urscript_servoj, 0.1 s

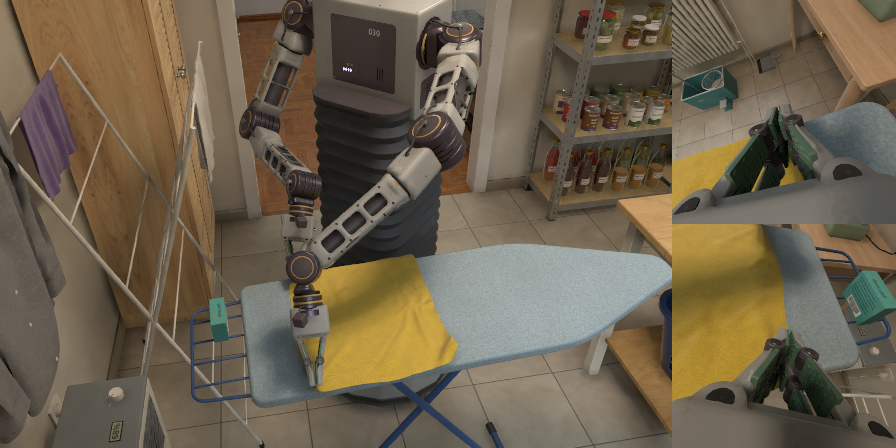R joints 29 14 -62 94 4 -61 -138, 576 101 916, 62 30 -72, 43 -90 -1, 2. L joints 78 24 -115 51 -130 55 98, 807 348 914, 49 46 -74, 68 -73 0, 2. Torso joints 494. Camera 1422 896 1917, -64 -49 -59, -59 81 -3
servoj([0.5082, 0.2472, -1.0893, 1.6481, 0.0783, -1.0623, -2.4027]) # right
rq_move(251) # right
servoj([1.3553, 0.4128, -1.9986, 0.8856, -2.2669, 0.9636, 1.7121]) # left
rq_move(251) # left
set_torso([0.494])

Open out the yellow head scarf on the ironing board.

servoj([0.5222, 0.2549, -1.0684, 1.6268, 0.0888, -1.0606, -2.3951]) # right
rq_move(255) # right
servoj([1.3301, 0.3281, -1.9777, 0.7540, -2.2341, 0.9500, 1.6574]) # left
rq_move(246) # left
